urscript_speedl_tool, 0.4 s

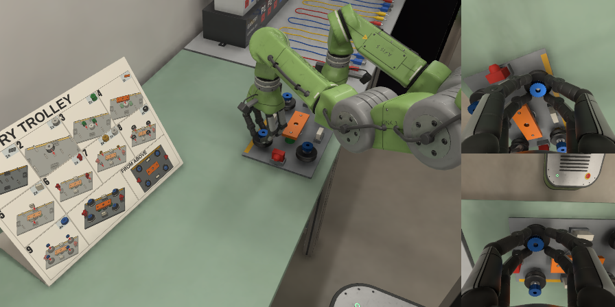R 273 734 942, 0 100 0, -39 0 -92, 20, tips 18 -18 147, 18 18 147, -18 18 147, -18 -18 147. L 89 733 841, 0 100 0, -68 0 73, 19, tips 18 18 147, 18 -18 147, -18 -18 146, -18 18 147. Base. Camera 785, 0 69 72, 100 0 0

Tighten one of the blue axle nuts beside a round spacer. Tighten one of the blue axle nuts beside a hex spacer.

speedl(in_tool([0.002, -0.002, 0.000, 0.01, -0.01, -2.25]), a=5) # right
rq_move(216) # right
set_thumb([0.000, 0.000, 0.000]) # right
set_index([0.000, 0.000, 0.000]) # right
set_middle([0.000, 0.000, 0.000]) # right
set_ring([0.000, 0.000, 0.000]) # right
speedl(in_tool([0.000, -0.001, 0.000, 0.00, 0.00, -2.25]), a=5) # left
rq_move(216) # left
set_thumb([0.000, 0.000, 0.000]) # left
set_index([0.000, 0.000, 0.000]) # left
set_middle([0.000, 0.000, 0.000]) # left
set_ring([0.000, 0.000, 0.000]) # left
set_base([0.000, 0.000, 0.000])
